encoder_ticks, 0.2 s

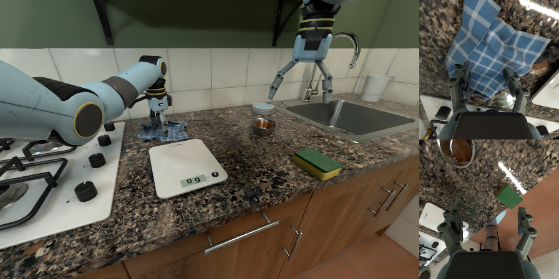R joints 87 -22 10 -2 -96 22, 642 6 170, 0 0 -100, 0 -100 0, 104. L joints 50 20 52 11 -100 -44, 603 441 7, 2 4 -100, -51 -86 -4, 73. Torso joints 494. Head 24 29. Camera 155 37 289, 80 36 -48, 41 -91 0
3040,1798,2164,2031,952,2296,104,2623,2273,2634,2175,906,1551,73,494,2323,2374

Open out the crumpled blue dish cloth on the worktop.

3039,1798,2166,2030,950,2296,104,2648,2277,2578,2169,935,1541,100,494,2324,2374
